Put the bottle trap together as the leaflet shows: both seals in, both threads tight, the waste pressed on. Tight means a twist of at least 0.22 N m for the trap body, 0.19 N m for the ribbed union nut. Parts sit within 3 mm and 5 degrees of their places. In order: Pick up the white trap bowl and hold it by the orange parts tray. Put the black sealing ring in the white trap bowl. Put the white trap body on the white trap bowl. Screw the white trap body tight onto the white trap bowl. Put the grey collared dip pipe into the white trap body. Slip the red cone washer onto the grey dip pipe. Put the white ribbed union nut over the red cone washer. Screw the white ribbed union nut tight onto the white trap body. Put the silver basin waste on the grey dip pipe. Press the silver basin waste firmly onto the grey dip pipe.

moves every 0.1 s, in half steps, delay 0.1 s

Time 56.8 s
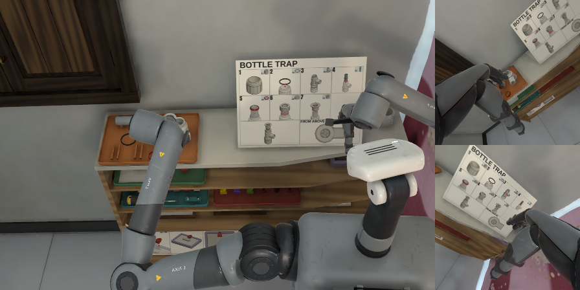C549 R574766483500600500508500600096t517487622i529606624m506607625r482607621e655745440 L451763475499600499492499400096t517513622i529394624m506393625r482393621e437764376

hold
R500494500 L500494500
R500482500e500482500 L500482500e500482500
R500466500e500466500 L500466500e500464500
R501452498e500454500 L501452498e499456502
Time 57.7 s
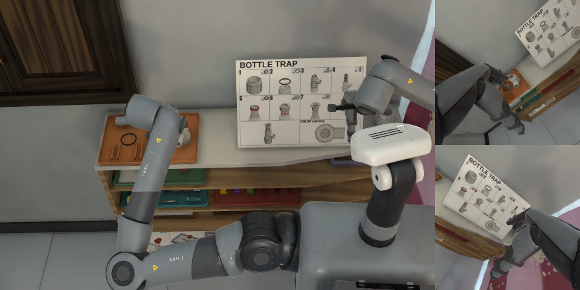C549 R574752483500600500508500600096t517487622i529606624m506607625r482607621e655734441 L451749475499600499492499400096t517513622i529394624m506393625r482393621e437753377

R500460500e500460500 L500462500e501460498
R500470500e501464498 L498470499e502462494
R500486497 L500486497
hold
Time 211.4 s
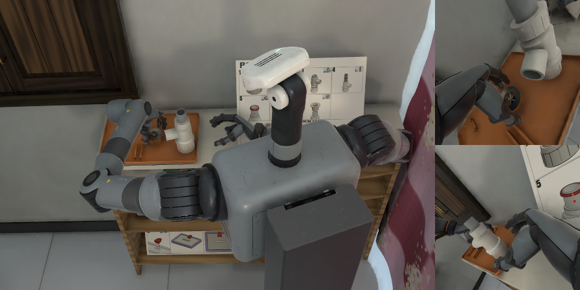C549 R481809529405530489488498599073t517502624i528591625m506592625r487540567e607774478 L426822543499600499449499414072t517498624i528409624m506409624r487460566e411757436

hold
Lt500498500i500504500m500503500
Lt500492500i499510500m500509500
Lt500489500i499513500m500512500
Lt500489500i499513500m500512500
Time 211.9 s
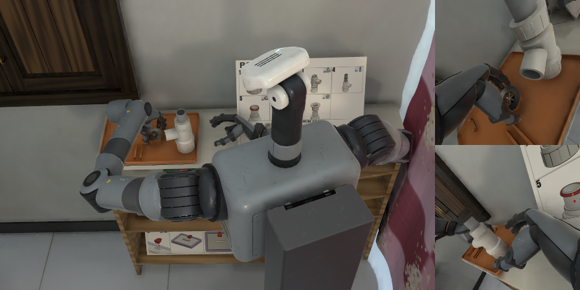C549 R481809529405530489488498599073t517502624i528591625m506592625r487540567e607774478 L426822543499600499449499414062t517493624i527415624m506414624r487460566e411757436

Lt500490500i499512500m500512500
Lt500501500i500500501m500499500
Lt501496500i500500499m500499500r500500499
Lt501491499i500501499m500500499r500500497
Lm500502499
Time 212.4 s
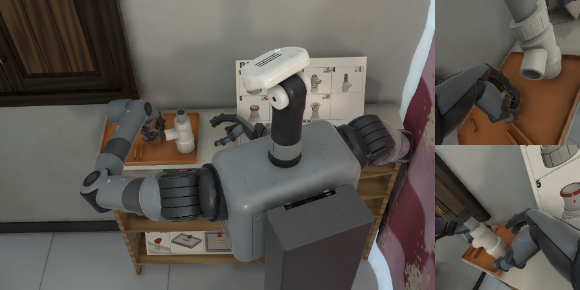C549 R481809529405530489488498599073t517502624i528591625m506592625r487540567e607774478 L426822543499600499449499414053t517490624i526421625m506420625r487460566e411757436

Lt500492499i500505500m500505499r500500497
Li499506500r500500497
hold
Lt501492500r500500497
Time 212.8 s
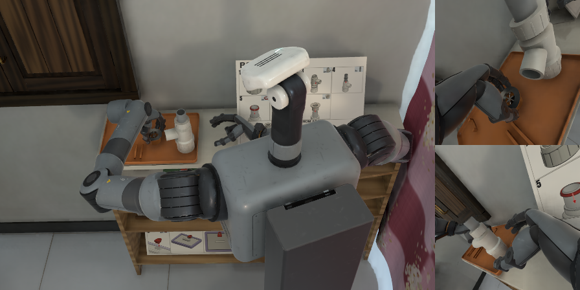C549 R481809529405530489488498599073t517502624i528591625m506592625r487540567e607774478 L426823543499600499449499414051t517489623i526421625m506421624r487460562e411757436

L500498500
L498486499r500499497
L498472499
L501458498
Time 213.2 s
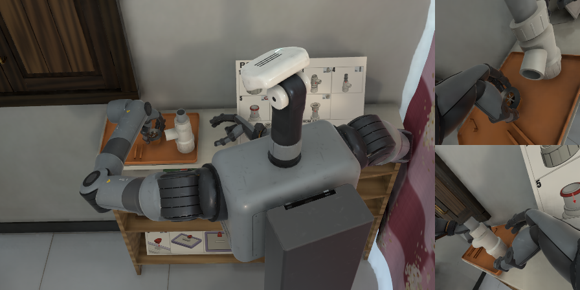C549 R481809529405530489488498599073t517502624i528591625m506592625r487540567e607774478 L426822543499600499449499414051t517489624i526421625m506421624r487459559e411757436

L504444498r500499498
L511420493500502500500
L522398490
L537386484
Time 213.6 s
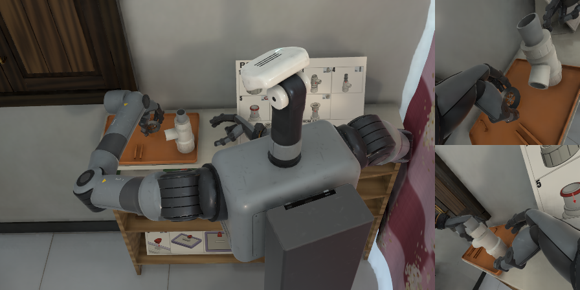C549 R481809529405530489488498599073t517502624i528591625m506592625r487540567e607774478 L427809543499600500448499414051t517489624i526421625m506421624r487458557e407753434

L550384482
L562390477
L573404476
L582428475e495478506
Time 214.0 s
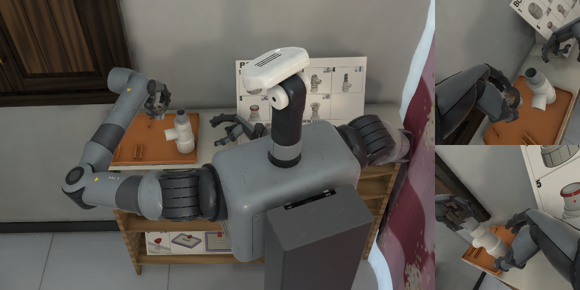C549 R481809529405530489488498599073t517502624i528591625m506592625r487540567e607774478 L439782538499600500448499414051t517489624i526421625m506421624r487458556e403745432

L580458477e499486510
L554494486
L526516494
L507518498
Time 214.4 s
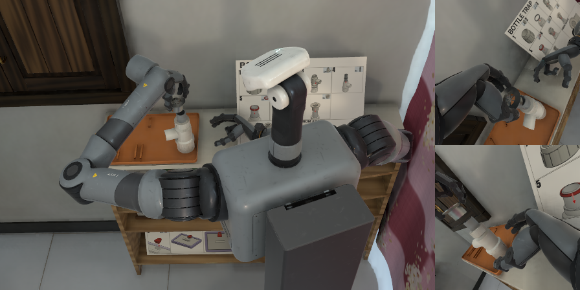C549 R482809529405530489488498599073t517502624i528591625m506592625r487540567e607774478 L452775534498600500448499414051t517489624i526421625m506421624r487458556e403743433

hold
hold
R501498498
hold
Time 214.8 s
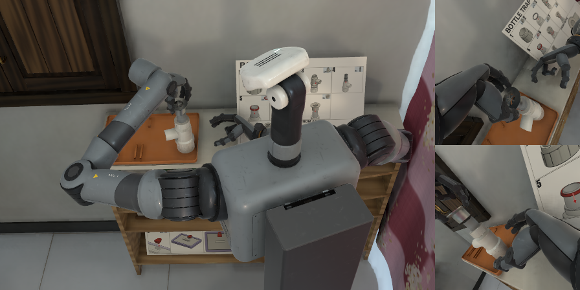C549 R481809529405530489488498599073t517502624i528591625m506592625r487540567e607774478 L453778534499600499448499414051t517489624i526421625m506421624r486458556e403744433

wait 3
R500500500 L500500500
hold
hold
L502504501
L505506504
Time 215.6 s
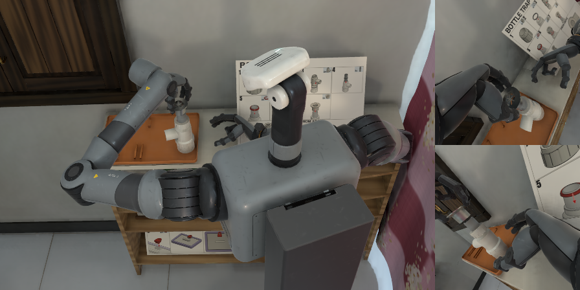C549 R481809529405530489488498599073t517502624i528591625m506592625r487540567e607774477 L453778534499600499448499415051t517489624i526421625m506421624r486458556e403744433

hold
L502500501
hold
hold
L500502500
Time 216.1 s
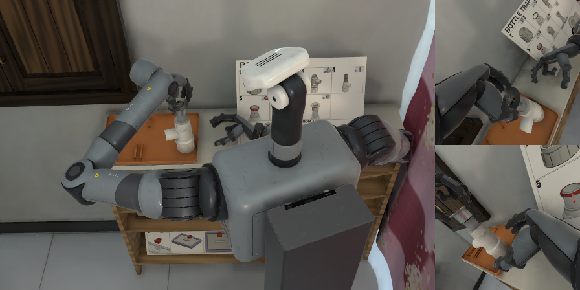C549 R481809529405530489488498599073t517502624i528591625m506592625r487540567e607774477 L453779535499600499448499415051t517489624i526421625m506421624r486458556e404745434

L500504500
L500506500
L498508499
L498508499
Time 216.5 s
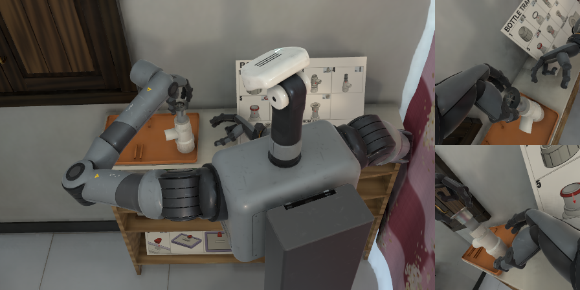C549 R481809529405530489488498599073t517502624i528591625m506592625r487540567e607774477 L453780535499600499448499415051t517489624i526421625m506421624r486458556e404745434

L500510500
L500510500
L500510500
L502510501
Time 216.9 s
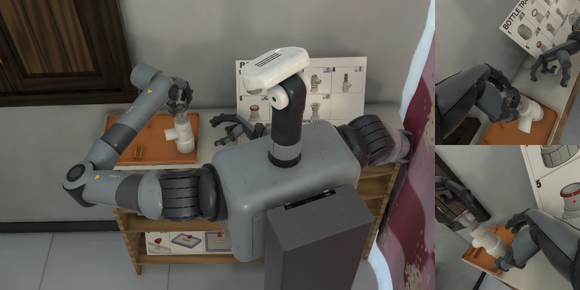C549 R481809529405530489488498599073t517502624i528591625m506592625r487540567e607774477 L453782535499600499448499415051t517489624i526421625m506421624r487458556e404746433

L503510500
L501506498
L500502500
hold
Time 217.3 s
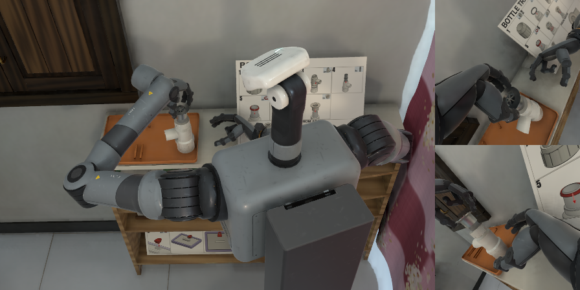C549 R481809529405530489488498599073t517502624i528591625m506592625r487540567e607774477 L454784535499600499448499415051t517489624i526421625m506421624r486458556e404747433

hold
Lt500493500i500503500m500503500
Lt500498500i500501500m500501500
Lt500501500i500499500m500499500
Lt500501500i500499500m500499500
Lt500502500i500498500m500498500
Lt500502500i500497500m500497500
Lt500504500i500497500m500496500
Lt500502500i500496500m500496500r500501503
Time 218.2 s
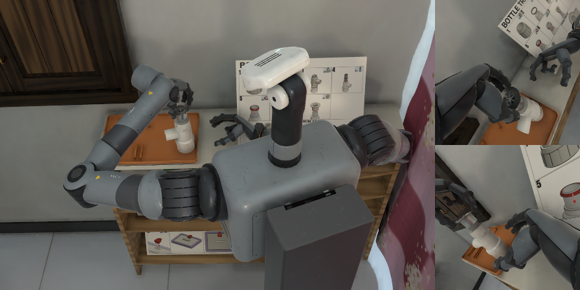C549 R481809529405530489488498599073t517502624i528591625m506592625r487540567e607774477 L453784535499600499448499415057t517492624i527418625m506418625r486458556e404747433

Lt500498500i500499500m500499500r500501505
L498490499r500500506
L498480499t500498500i500502500m500503500r500501508
L500482500t500495500i500505500m500505500
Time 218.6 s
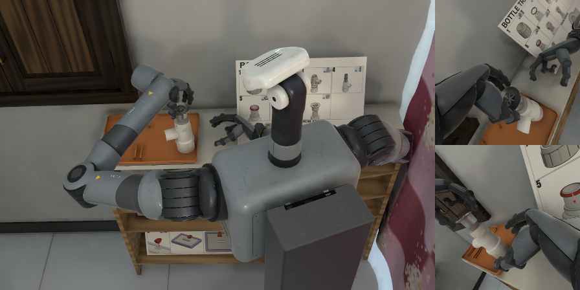C549 R481809529405530489488498599073t517502624i528591625m506592625r487540567e607774477 L453783535499600499448499415059t517492624i527416625m506416625r487459561e404747433

L500492500501500498500t500493500i499507500m500507500
L498496499t500489500i499511500m500511500
L497496497t500489500i499512500m500507500
L498496496501500498500t500490500i499512500m500509500
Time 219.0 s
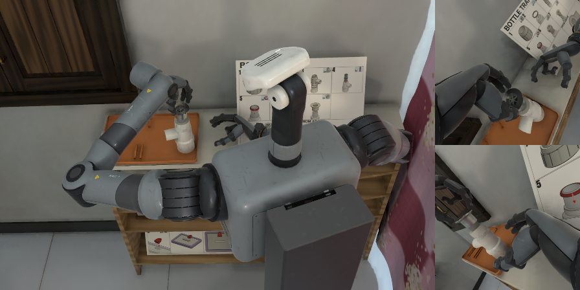C549 R481809529405530489488498599073t517502624i528591625m506592625r487540567e607774477 L453780535500600500448500415040t517483624i526426625m506426625r487460567e404746433

Lt500490500i499506500
Lt500497500i500504500m500506500
L500498500t500496500m500505500
Lt500498499i500503499m500502499
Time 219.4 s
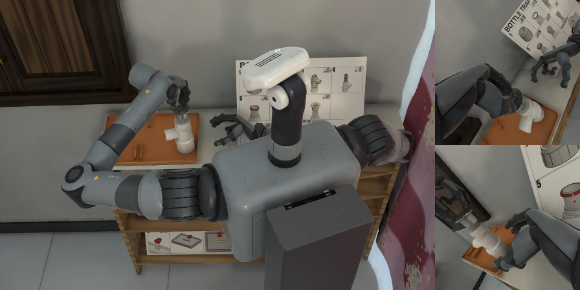C549 R481809529405530489488498599073t517502624i528591625m506592625r487540567e607774477 L453780534500600501448501415023t517474624i525434625m506433625r487460567e403746432

Lt501490497i500506498m500504498r500500498
Lt500498500i500501500m500501500r500500499
L500504500t501494499i500502500m500504500r500500499
L500508500t501491498i500504499m500505499r500500497
